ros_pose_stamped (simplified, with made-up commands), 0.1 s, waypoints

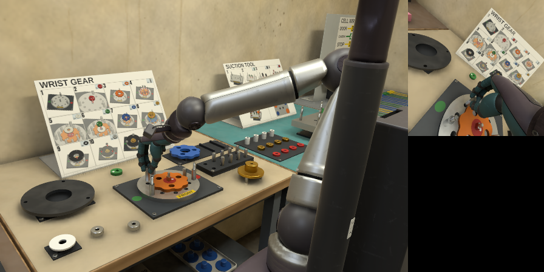R 488 103 919, 14 2 -99, 99 6 14, 1, tips 15 39 124, 24 58 125, 6 52 124, -10 43 56, -22 42 51. Base. Camera -242 604 1338, 68 -65 -34, -68 -73 5
pose: {position: {x: 0.4884, y: 0.1034, z: 0.9190}, orientation: {x: 0.684, y: 0.726, z: 0.058, w: 0.044}}
gripper: {position: 0.0007}
thumb: {thumb_x: 0.0150, thumb_y: 0.0393, thumb_z: 0.1240}
index: {index_x: 0.0241, index_y: 0.0584, index_z: 0.1254}
middle: {middle_x: 0.0064, middle_y: 0.0517, middle_z: 0.1241}
ring: {ring_x: -0.0100, ring_y: 0.0426, ring_z: 0.0558}
little: {little_x: -0.0218, little_y: 0.0418, little_z: 0.0507}
base: {forward: 0.0000, left: 0.0000, turn_left: 0.000}

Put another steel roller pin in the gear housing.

pose: {position: {x: 0.4880, y: 0.1029, z: 0.9098}, orientation: {x: 0.684, y: 0.726, z: 0.058, w: 0.044}}
gripper: {position: 0.0000}
thumb: {thumb_x: 0.0177, thumb_y: 0.0491, thumb_z: 0.1203}
index: {index_x: 0.0220, index_y: 0.0488, index_z: 0.1218}
middle: {middle_x: 0.0055, middle_y: 0.0508, middle_z: 0.1238}
ring: {ring_x: -0.0105, ring_y: 0.0422, ring_z: 0.0562}
little: {little_x: -0.0214, little_y: 0.0418, little_z: 0.0507}
base: {forward: 0.0000, left: -0.0001, turn_left: 0.000}
